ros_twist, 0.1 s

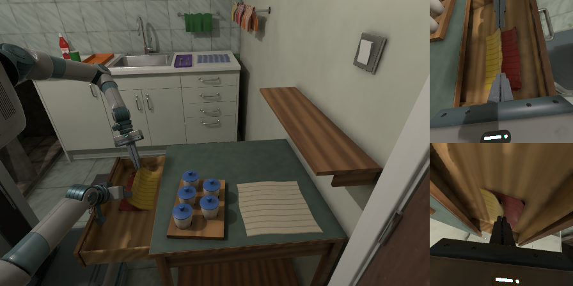R 446 16 732, 24 69 -68, -97 10 -24, 2. L 447 203 733, 25 -53 -81, -97 -10 -24, 2. Base. Camera 766 -711 1437, 5 84 -54, 100 -7 -2

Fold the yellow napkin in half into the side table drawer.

right_twist: {linear: {x: -0.057, y: 0.002, z: -0.046}, angular: {x: 0.00, y: 0.00, z: 0.00}}
right_gripper: {position: 0.000}
left_twist: {linear: {x: -0.051, y: 0.000, z: -0.048}, angular: {x: 0.00, y: 0.00, z: 0.00}}
left_gripper: {position: 0.000}
cmd_vel: {linear: {x: 0.000, y: 0.000}, angular: {z: 0.00}}
